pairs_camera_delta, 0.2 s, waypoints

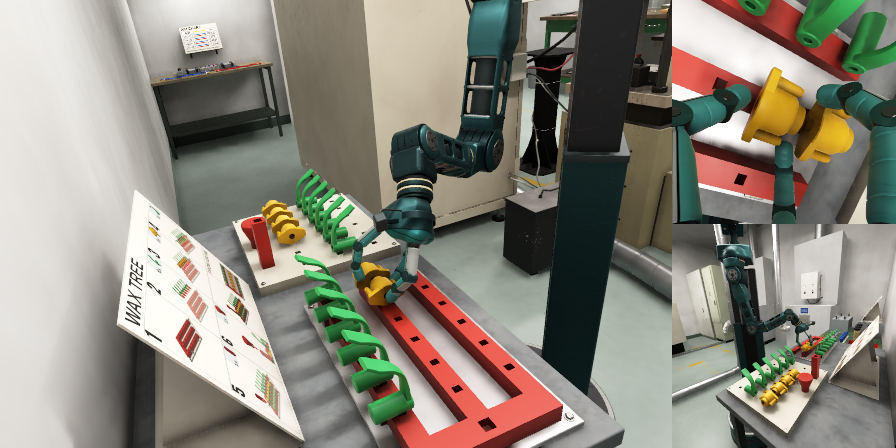R 82 101 780, -33 89 30, -32 -41 86, 63, tips 0 -40 152, 34 20 153, -34 20 153. Base. Camera 1369, -13 -89 -44

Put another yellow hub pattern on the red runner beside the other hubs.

position x=-1 y=-18 z=-5 rotation rx=+0.3 ry=+0.7 rz=-0.8 grip=-1 thumb thumb_x=+0 thumb_y=-1 thumb_z=+0 index index_x=+0 index_y=+1 index_z=+0 middle middle_x=+0 middle_y=+0 middle_z=+0 | base forward=+0 left=+0 turn_left=+0.0
